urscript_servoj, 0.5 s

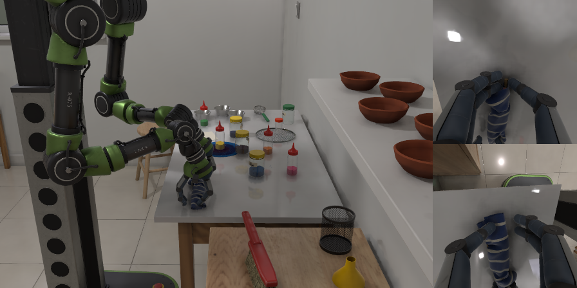R joints -32 -18 118 -13 -74 -152, 332 -79 23, -19 -2 -98, -98 -8 19, 31, tips 0 -25 145, 12 23 147, -12 23 147. L joints -34 -23 120 -26 -66 -137, 342 99 19, 0 1 -100, 100 8 0, 9, tips 0 14 145, 12 -13 147, -12 -12 147. Torso joints 618. Base. Camera 507 -1347 728, -7 93 -37, 100 7 -1
servoj([-0.5553, -0.3103, 2.0622, -0.2299, -1.2995, -2.6614]) # right
rq_move(192) # right
set_thumb([0.000, -0.025, 0.145]) # right
set_index([0.012, 0.023, 0.147]) # right
set_middle([-0.012, 0.023, 0.147]) # right
servoj([-0.5929, -0.4055, 2.0930, -0.4571, -1.1506, -2.3994]) # left
rq_move(236) # left
set_thumb([0.000, 0.014, 0.145]) # left
set_index([0.012, -0.013, 0.147]) # left
set_middle([-0.012, -0.012, 0.147]) # left
set_torso([0.618])
set_base([0.000, 0.000, 0.0000])

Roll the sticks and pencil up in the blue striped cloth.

servoj([-0.5532, -0.3091, 2.0564, -0.2275, -1.2983, -2.6630]) # right
rq_move(185) # right
set_thumb([0.000, -0.028, 0.146]) # right
set_middle([-0.012, 0.024, 0.147]) # right
rq_move(235) # left
set_thumb([0.000, 0.014, 0.146]) # left
set_index([0.012, -0.012, 0.147]) # left
set_middle([-0.012, -0.013, 0.146]) # left
set_base([0.000, 0.000, 0.0001])
